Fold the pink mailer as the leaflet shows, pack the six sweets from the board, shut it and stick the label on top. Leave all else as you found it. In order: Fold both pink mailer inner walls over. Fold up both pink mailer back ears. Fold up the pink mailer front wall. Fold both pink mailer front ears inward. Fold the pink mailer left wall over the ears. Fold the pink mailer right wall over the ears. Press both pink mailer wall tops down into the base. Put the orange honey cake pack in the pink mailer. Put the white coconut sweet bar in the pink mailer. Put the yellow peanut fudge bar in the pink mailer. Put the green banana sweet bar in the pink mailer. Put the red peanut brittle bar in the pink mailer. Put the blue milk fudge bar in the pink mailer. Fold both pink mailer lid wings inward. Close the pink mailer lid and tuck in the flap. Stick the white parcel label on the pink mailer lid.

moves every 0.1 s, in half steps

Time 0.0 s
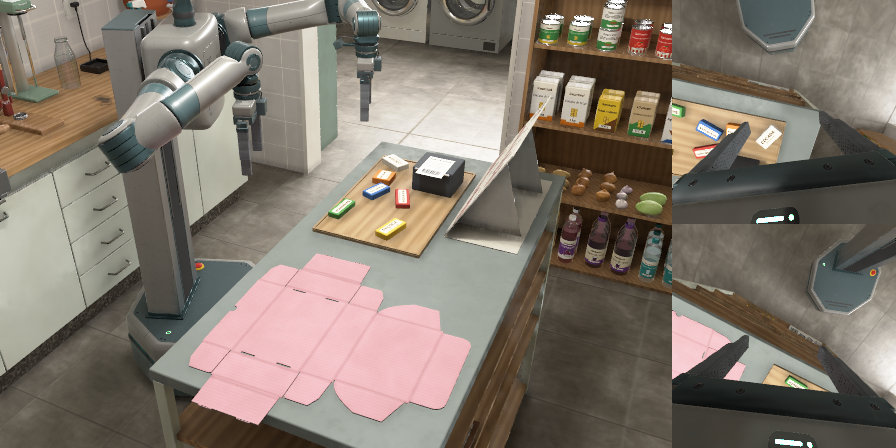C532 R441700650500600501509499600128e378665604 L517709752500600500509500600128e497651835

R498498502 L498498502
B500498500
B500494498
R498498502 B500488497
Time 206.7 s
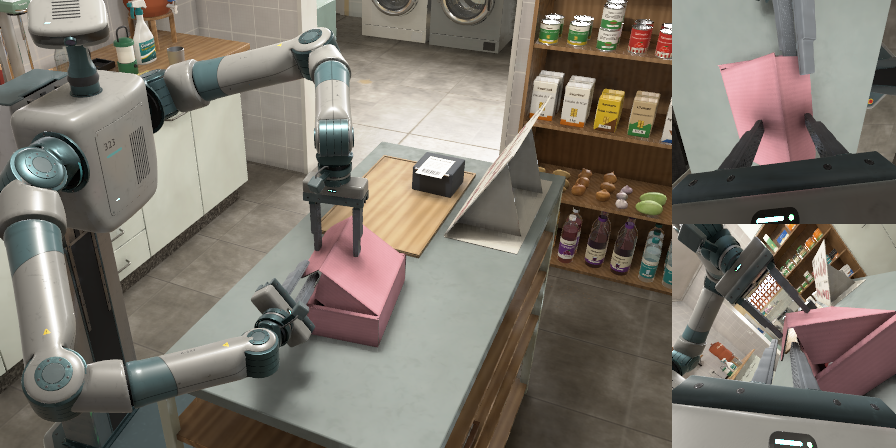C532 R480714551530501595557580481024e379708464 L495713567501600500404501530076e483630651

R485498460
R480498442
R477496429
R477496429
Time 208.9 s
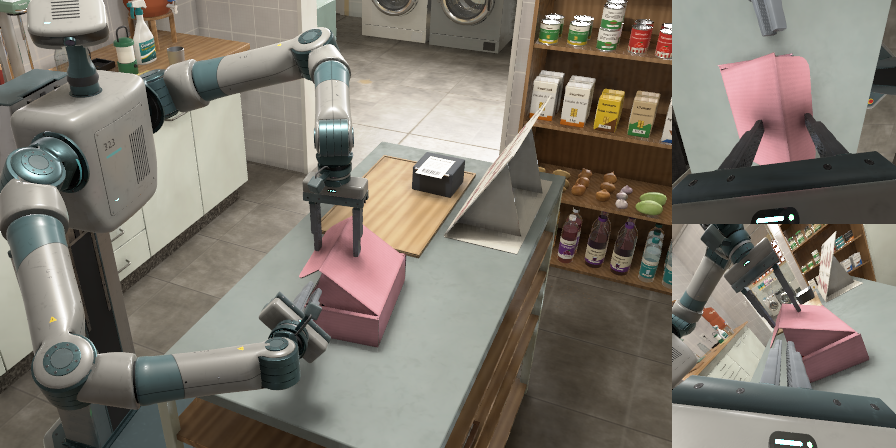C532 R484713533516521597575561475010e389698463 L495713567501600500404501530076e483630651

R595500462418450436500
R604504466423454440500 L499498504
R618514486439464453500
R629526509457474466500
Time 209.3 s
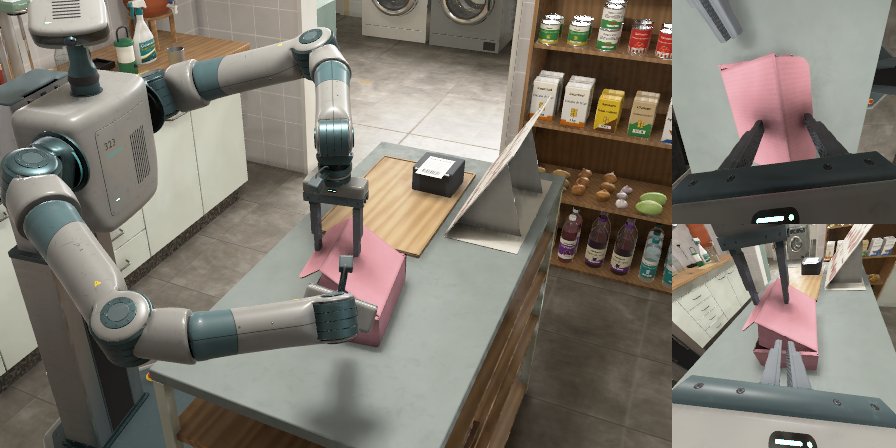C532 R500714527505554584595522480010e412683473 L495713567501600500404501529076e484630651

R623534528473486482500
R606540540486494491500
R588542545
R573550558
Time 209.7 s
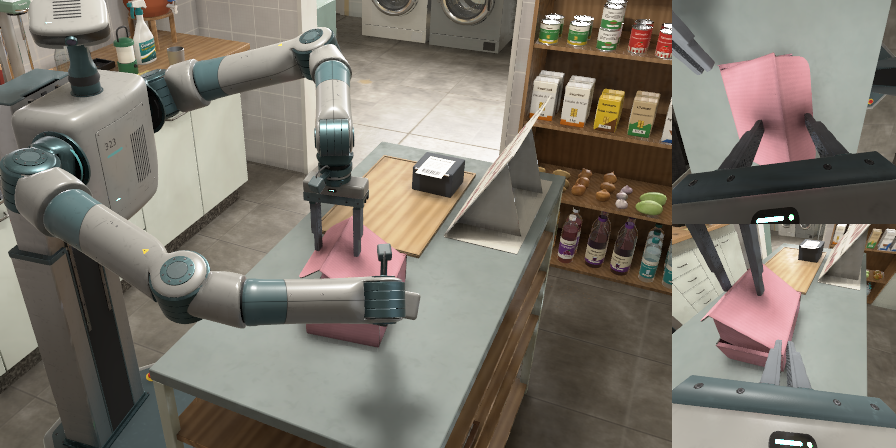C532 R518720531504562578598512485010e431678493 L495713567501600500404501529076e483630651

R559560573
R546570588
R534570594e560504645
R520560583e539512607
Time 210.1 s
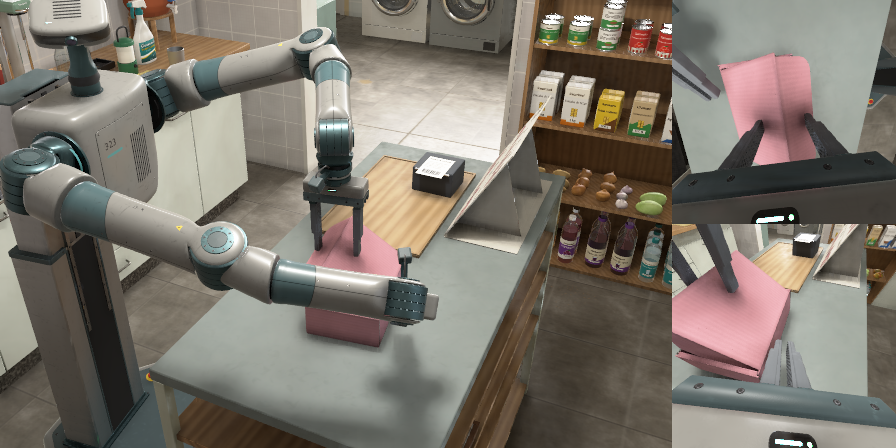C532 R528730543505563578598512484010e443677515 L495713567501600500404501529076e483630651

R507538559e521512562
hold
hold
hold
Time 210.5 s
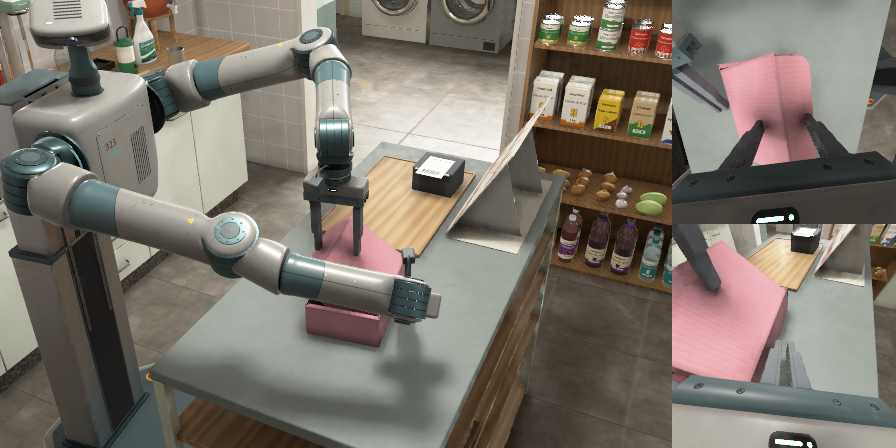C532 R530735550505563577598512484010e446678522 L495713568501600500404501529076e483630651

R491498504
R491498504
hold
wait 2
R489496502e491506484 L498500500
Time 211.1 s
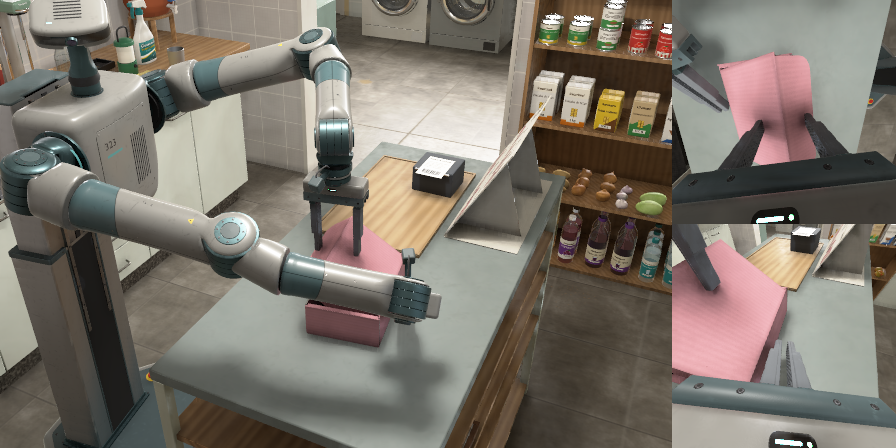C532 R530735550505563577598512484010e446678523 L495713568501600500404501530076e483630651

R488496499e482516463 L497500497498502500500 B500499502
R485496493500502500500e472522442 L495500493 B501498505
R482498488500504500500e467526435 L494500490500504500500 B501496509
R480496481500506500500e467524435 L493498486500506498500 B501494511
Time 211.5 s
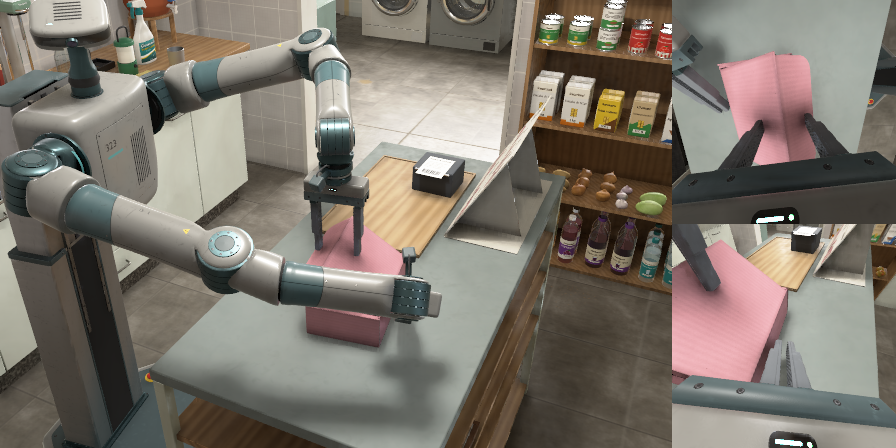C532 R530735550505564577598512484010e444681515 L496713568501600500404501529076e483631651

R479496477500508500500e466522435 L489500483500508498500 B501493514
R476496470500508498500 L486500478500508498500 B502492516
R475496466500510498500 L485500476500510500500 B502491519
R474498461500510500500 L485500474500510500500 B502490521
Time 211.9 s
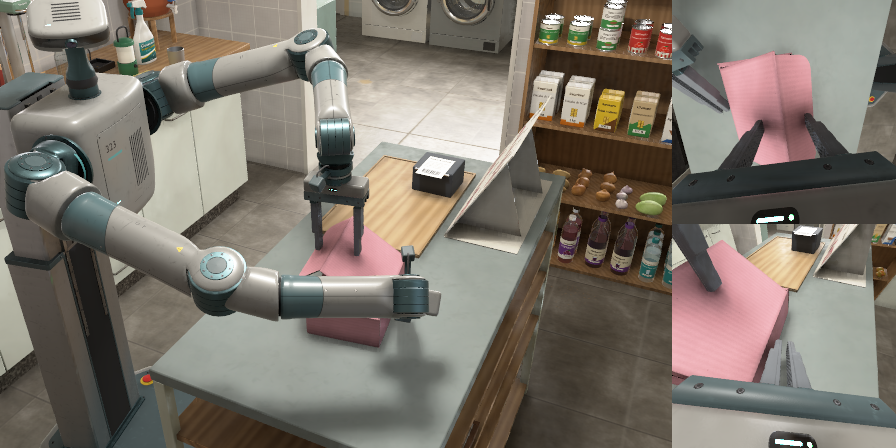C532 R530735551505564577598511484010e442685503 L496713568501600500404501529076e481631651

R472498459502512500500 L484500472500512500500 B502490522
R471496457502512500500 L482500469498512498500 B503489523
R471498455502512500500 L480498469498512498500 B503489524
R469498454500512500500 L481500467500512498500 B503489524
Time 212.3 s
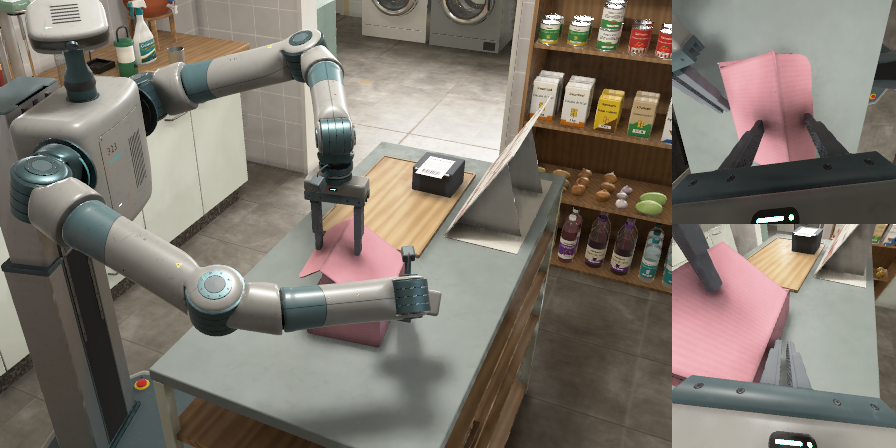C532 R530735551505563577598512485010e442688493 L496713568501600500404501529076e477631651

R472498453500512500500 L482500469500512498500 B502489524
R471496455500512500500 L482500469500512500500 B502489524
R473498457500512500500 L482498469500512500500 B503489523
R474498459500510500500 L482498471500512500500 B503490521
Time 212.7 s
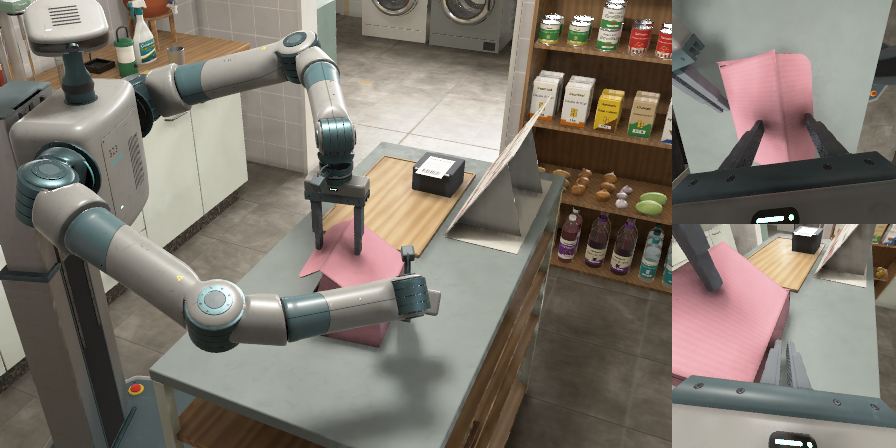C532 R530735551505564577598511485010e443689484 L496713569501600500404501528076e474632650

R478498462500510500500 L485500474498510498500 B502491519
R479498465500508500500 L485500476498510498500 B501492517
R478496470500508500500 L486500480498508498500 B502493515
R481496475500506500500 L487500483 B502494512
